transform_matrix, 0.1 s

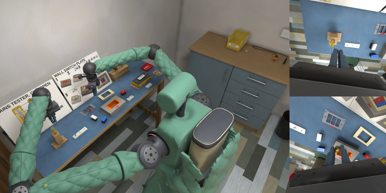R 707 110 993, 0 0 -100, 72 -69 0, 18. L 646 450 1030, 0 -1 -100, 0 -100 1, 5. Camera -308 646 1987, 51 -52 -69, -72 -70 0
right matrix: 0.693 0.721 0.000 0.707 0.721 -0.693 0.000 0.110 0.000 0.000 -1.000 0.993; gripper: 0.018
left matrix: 1.000 0.000 0.001 0.646 0.000 -1.000 -0.005 0.450 0.001 0.005 -1.000 1.030; gripper: 0.005

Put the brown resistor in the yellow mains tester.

right matrix: 0.693 0.721 0.000 0.707 0.721 -0.693 -0.001 0.110 -0.001 0.000 -1.000 0.993; gripper: 0.012
left matrix: 1.000 0.001 0.003 0.648 0.001 -1.000 -0.002 0.468 0.003 0.002 -1.000 1.023; gripper: 0.006
